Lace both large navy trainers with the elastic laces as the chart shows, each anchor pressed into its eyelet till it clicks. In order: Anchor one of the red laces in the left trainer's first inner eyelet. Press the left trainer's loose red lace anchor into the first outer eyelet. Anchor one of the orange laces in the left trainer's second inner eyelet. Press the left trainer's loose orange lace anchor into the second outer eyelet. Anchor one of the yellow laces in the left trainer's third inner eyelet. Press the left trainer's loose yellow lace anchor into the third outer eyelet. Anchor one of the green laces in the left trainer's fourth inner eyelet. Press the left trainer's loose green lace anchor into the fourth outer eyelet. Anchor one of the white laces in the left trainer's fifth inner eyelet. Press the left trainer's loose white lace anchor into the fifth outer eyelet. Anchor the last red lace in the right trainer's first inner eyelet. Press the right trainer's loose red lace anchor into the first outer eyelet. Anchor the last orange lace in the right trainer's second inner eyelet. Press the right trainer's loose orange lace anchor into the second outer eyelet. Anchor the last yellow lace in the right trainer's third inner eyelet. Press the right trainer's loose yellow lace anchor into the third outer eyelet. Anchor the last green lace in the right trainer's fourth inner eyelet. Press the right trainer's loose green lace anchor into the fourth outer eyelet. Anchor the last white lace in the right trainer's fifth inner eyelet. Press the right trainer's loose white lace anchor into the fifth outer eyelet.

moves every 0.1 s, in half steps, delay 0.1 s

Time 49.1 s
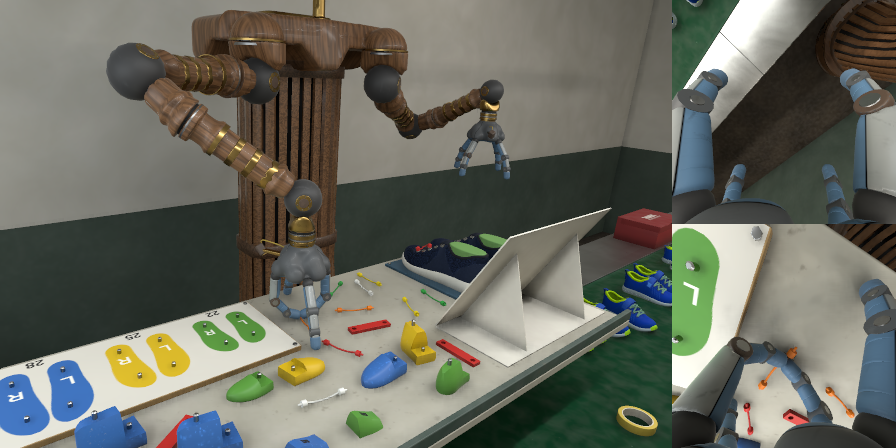C518 R485638504500600501595500532000t500492665i628500670m500508665r371500670e400507505 L639585703500600500421500438196t500610679i610500679m500390679r390500679e580556778

R500458496i500500501r500499500e499462503
R500458493t500504496i501500499r498500499
R502468492i502500499m500494496r496500498
R500484496i503500498
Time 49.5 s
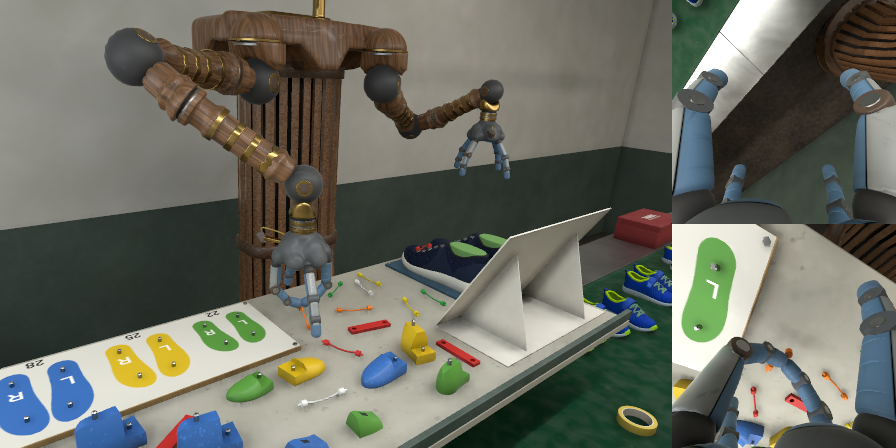C518 R485630503500600500595500532000t500492665i628500671m500508665r373500671e399500506 L639585703500600500421500438196t500610679i610500679m500390679r390500679e580556778

Rr498500498
hold
R498500501i501500499
hold
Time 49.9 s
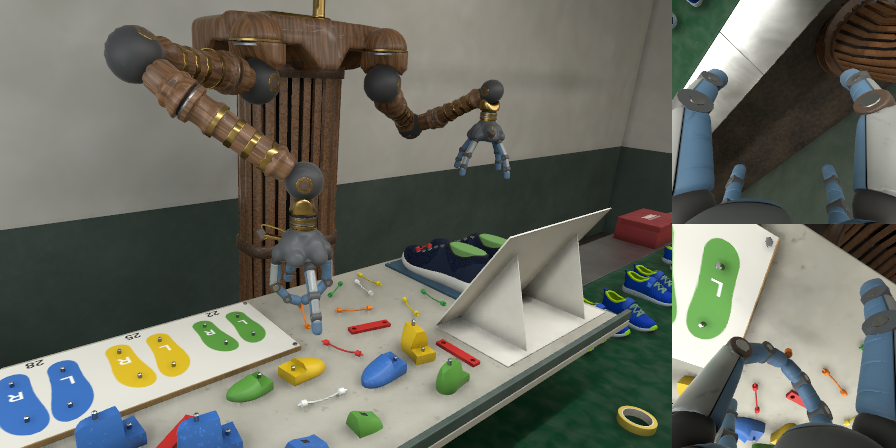C518 R485628502500600501595500532000t500492665i630500669m500508665r370500669e399499506 L639585702500600500421500438196t500610679i610500679m500390679r390500679e580556778

Rr499500500
hold
R499500503
hold
